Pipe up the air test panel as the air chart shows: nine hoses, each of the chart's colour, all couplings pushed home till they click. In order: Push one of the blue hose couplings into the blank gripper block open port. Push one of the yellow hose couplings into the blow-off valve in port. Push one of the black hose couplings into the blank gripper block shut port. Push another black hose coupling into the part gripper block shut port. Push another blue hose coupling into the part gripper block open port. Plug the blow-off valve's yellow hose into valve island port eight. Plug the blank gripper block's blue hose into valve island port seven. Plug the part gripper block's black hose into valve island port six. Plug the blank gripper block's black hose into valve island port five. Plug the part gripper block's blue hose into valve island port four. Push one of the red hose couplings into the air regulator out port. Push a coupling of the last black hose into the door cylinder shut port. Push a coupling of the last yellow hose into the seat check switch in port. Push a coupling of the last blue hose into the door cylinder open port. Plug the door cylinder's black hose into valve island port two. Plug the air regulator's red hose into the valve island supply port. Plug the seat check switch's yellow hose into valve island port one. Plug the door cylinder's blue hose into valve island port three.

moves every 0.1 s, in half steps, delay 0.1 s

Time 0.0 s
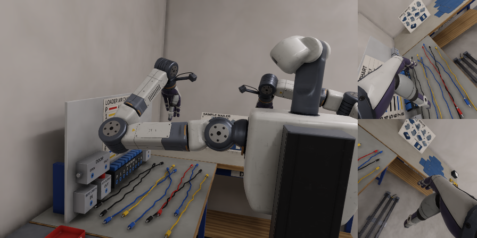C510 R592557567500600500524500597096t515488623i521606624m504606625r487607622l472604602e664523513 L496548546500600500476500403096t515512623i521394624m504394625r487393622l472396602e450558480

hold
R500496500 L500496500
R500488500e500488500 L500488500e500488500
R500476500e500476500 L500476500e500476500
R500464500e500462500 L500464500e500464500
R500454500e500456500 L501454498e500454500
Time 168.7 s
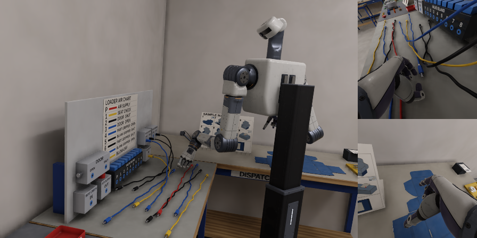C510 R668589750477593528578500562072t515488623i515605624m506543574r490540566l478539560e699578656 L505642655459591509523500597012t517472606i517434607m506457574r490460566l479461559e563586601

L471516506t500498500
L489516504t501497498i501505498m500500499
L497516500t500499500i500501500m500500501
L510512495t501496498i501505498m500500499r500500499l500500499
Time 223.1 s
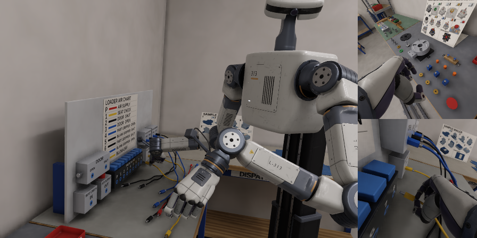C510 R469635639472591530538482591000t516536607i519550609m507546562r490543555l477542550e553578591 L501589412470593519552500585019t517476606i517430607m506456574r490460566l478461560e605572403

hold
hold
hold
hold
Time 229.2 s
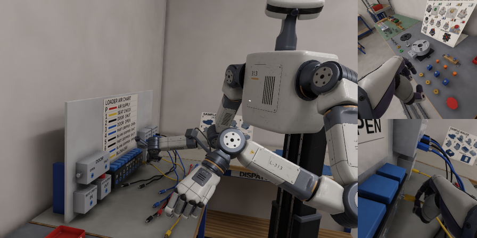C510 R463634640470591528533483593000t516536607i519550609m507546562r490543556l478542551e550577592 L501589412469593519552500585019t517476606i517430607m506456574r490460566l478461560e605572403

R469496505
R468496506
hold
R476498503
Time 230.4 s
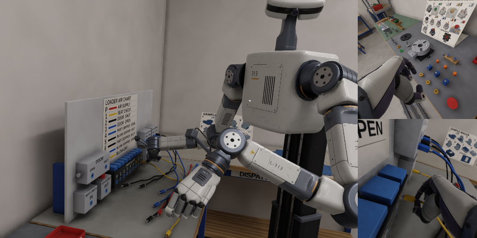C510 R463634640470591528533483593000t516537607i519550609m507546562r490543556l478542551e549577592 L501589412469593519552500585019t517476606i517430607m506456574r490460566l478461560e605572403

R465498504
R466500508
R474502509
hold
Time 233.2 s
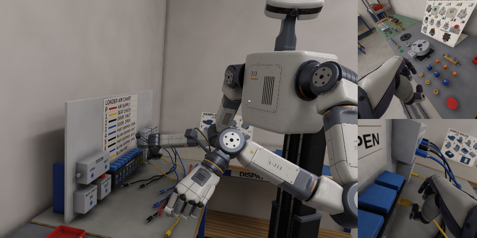C510 R464630642470591528533483593018t517524606i517570608m506544575r490541566l479539559e552576594 L501589412470593519552500585019t517476606i517430607m506456574r490460566l478461560e605572403

R544452480499492502500
R555454447497482500500
R548470409497468500500e591494506
R532492379494456500500e584492502
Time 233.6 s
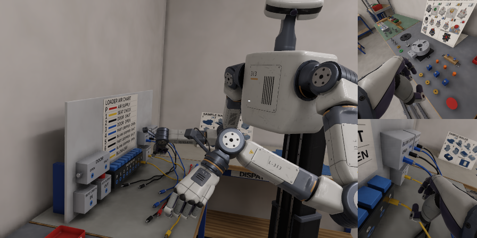C510 R473621636468591524525484595018t517524606i517570608m506544575r490541566l479539559e563576596 L501589412470593519552500585019t517476606i517430607m506456574r490460566l478461560e605572403

R521510361493448499500e572492500
R518516359493446499500e561492498
R516514357493446499500e551490500
R518512359491446498500e540488503
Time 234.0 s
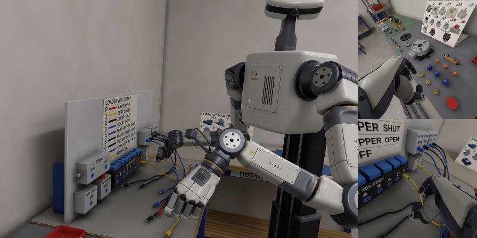C510 R477622608462592508491488599018t517524606i517570608m506544575r490541566l479539559e578575596 L501589412470593519552500585019t517476606i517430607m506456574r490460566l478461560e605572403

R519512357491446498500e529490504
R519516357491446498500e517492505
R518514359493446496500e508494507
R520512363494446495500e499496507
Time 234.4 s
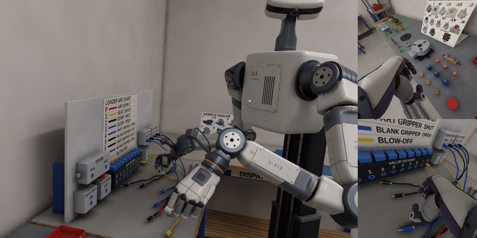C510 R481625575465593488452493587018t517524606i517570608m506544575r490541566l479539559e584573596 L501589412470593519552500585019t517476606i517430607m506456574r490460566l478461560e605572403

R520510363494446495500e489500506
R517514366494446495500e478504504
R515534372495450496500e470512495
R514556384495456496500e469516484
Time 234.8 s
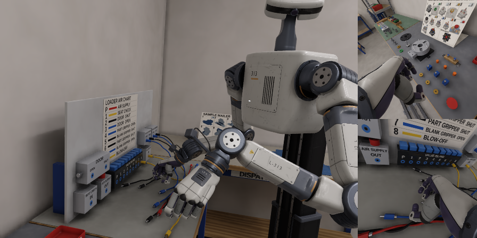C510 R485627551474593475426497568018t517524606i517570608m506544575r490541566l479539559e582573597 L501589412470593519552500585019t517476606i517430607m506456574r490460566l478461560e605572403

R509566426497472497500e480516480
R502562470e490510484
R500542497
hold
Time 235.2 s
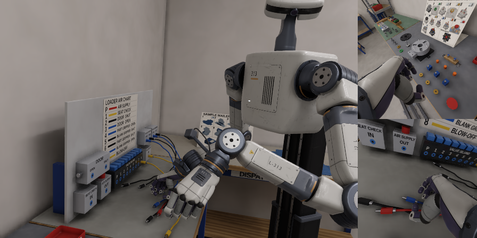C510 R486639538480593470416499555018t517524606i517570608m506544575r490541566l479539559e578576593 L501589412470593519552500585019t517476606i517430607m506456574r490460566l478461560e605572403

hold
hold
hold
R496518507498488499500t501505500i501495500
R494536513498480499500
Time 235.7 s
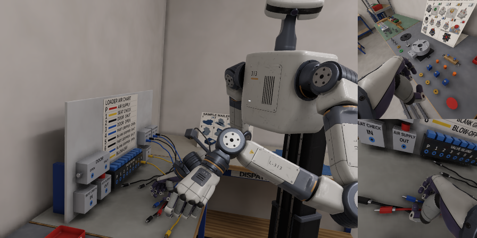C510 R486640538480593470416499555018t517524606i517570608m506544575r490541566l479539559e578576593 L501589412470593519552500585019t517476606i517430607m506456574r490460566l478461560e605572403

R495542512501482498500i500495500
R499534504t500502500i500497500
R500520500500498500500
Rt499502501
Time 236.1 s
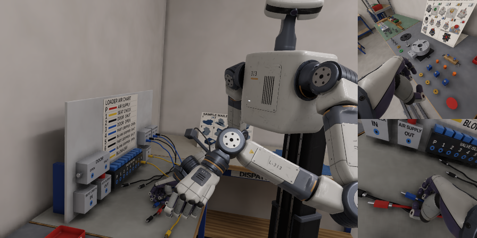C510 R485647540484593468411500546011t518528606i517565608m506544575r490541566l479539559e575575596 L501589413470593519552500585019t517476606i517430607m506456574r490460566l478461560e605572403

R500510500t499502500i501495498m500500499
Rt499501501i500499500m501500500
Rt500503499i501495498m500500499r500500499l500500499
Rt499500502i500496501m500500501r500499500l500499500
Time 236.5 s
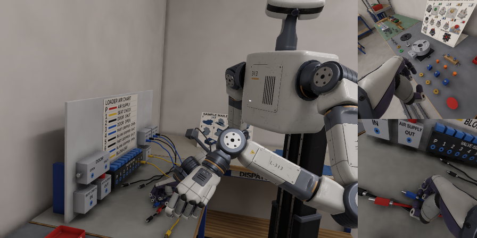C510 R486647539484593468411501546008t518530605i518562607m506543574r490541566l479539559e575575596 L501589412469593519552500585019t517476606i517430607m506456574r490460566l478461560e605572403

R499506502t499499501
Ri500496501r500500501l500500501
Ri501495500
Ri501495500
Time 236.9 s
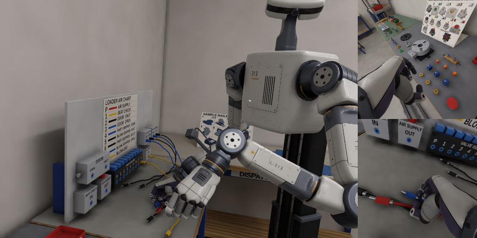C510 R486647540484593468411501546005t519530605i518558608m506543575r490540566l479539560e575575596 L501589412470593519552500585019t517476606i517430607m506456574r490460566l478461560e605572403

Ri501495499
Ri500495499
Ri500495499
Rt499499501
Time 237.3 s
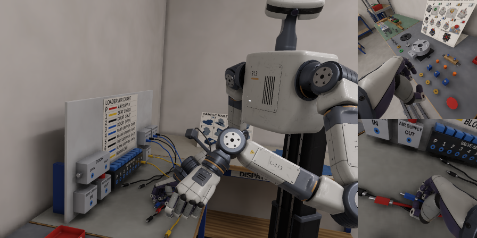C510 R486647540484593468411501546003t519530605i519552608m506543575r490540566l479539560e575575596 L501589412470593519552500585019t517476606i517430607m506456574r490460566l478461560e605572403

Rt500509498i502492495m500500498r500500498l500500498
Rt501519492i504485488m500500497r500500497l501500497
Rt502526486i505480481m500500497r500500497
Rt502525485i505480481m500500497r500500497l501501497
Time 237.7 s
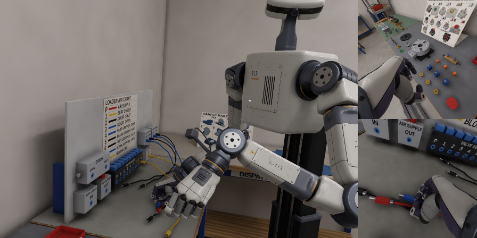C510 R486647539484593468411501546000t519534605i520547606m506543572r490540564l479539558e575575596 L501589412469593519552500585019t517476606i517430607m506456574r490460566l478461560e605572403

R497504500t502524485m500500497r500500497
R497498500i505482484m500500497r500500497l500500498
R499492502t502522486m500500497r500500497l500500498
R497482503i505481483m500500497l500500498
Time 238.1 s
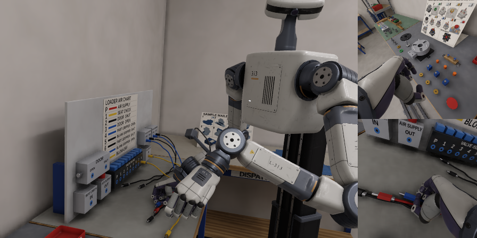C510 R486647539484593468411500546000t519538604i520546605m506543569r490540561l479540555e575575596 L501589412470593519552500585019t517476606i517430607m506456574r490460566l478461560e605572403

R499472502t502521486i505482484m500500497r500501497l500501498
R498462499t501518490i504485488m500500497l500501498e495490517
R500452497t501514493i503488491m500500497r500501497l500501498
R498458499t500511495i502491493m500500497l500501498
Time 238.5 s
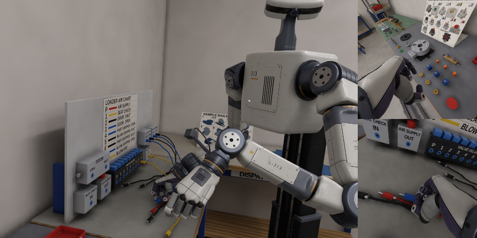C510 R486642540484593468411500546000t519537605i520546606m507544565r490541558l479541552e575574598 L501589412470593519552500585019t517476606i517430607m506456574r490460566l478461560e605572403

R500476500m500501498r499501499
Rr499502499l500501499
Rm500501500
hold
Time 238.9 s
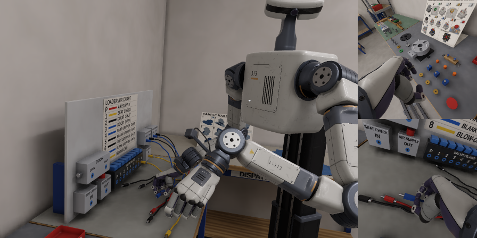C510 R486636539484593468411500546000t519537606i520547607m507544562r490542556l478542551e575573600 L501589412470593519552500585019t517476606i517430607m506456574r490460566l478461560e605572403

hold
R498466499
R497430503500502500500
R492404530502516501500t501512493i503489491e501484523
R486404565503534503500t501515491i503487489l500500501e510486519
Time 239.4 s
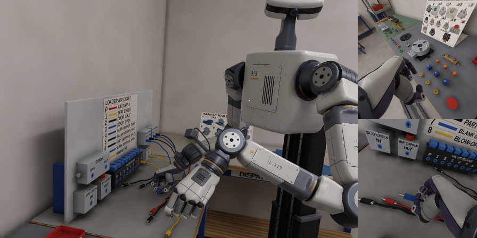C510 R485627540483593468412500547000t519537606i520547607m507545563r490543555l478542550e575571602 L501589412470593519552500585019t517476606i517430607m506456574r490460566l478461560e605572403

R475424601503552505500t501517489i503485487e520494504
R468454627505564507500t502519488i504483486e522504487
R466476641506570505500t502521485i505482483e514514478
R465482642507570504500t502523483i505480481e500518473
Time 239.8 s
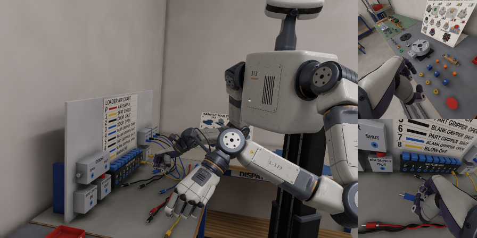C510 R481615558472593477430497571000t519538606i520547606m507545563r490543555l478542551e578570603 L501589412470593519552500585019t517476606i517430607m506456574r490460566l478461560e605572403

R465486645510572504500e485524468
R467494647510572504500e471524466
R477512647513574503500e464526465
R487530645516574503500e455526466
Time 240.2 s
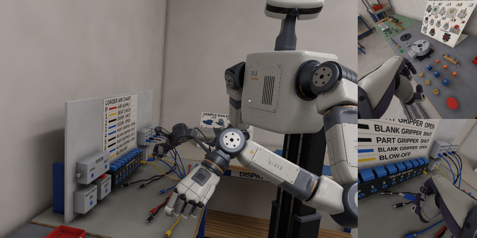C510 R474612587463593498471491595000t519538605i520547606m507545563r490543555l478542551e576574597 L501589412470593519552500585019t517476606i517430607m506456574r490460566l478461560e605572403

R490544641520574502500e443526465
R489556634518572500500e426522466
R480578616517562499500e411516465
R472592592513548498500e404510466
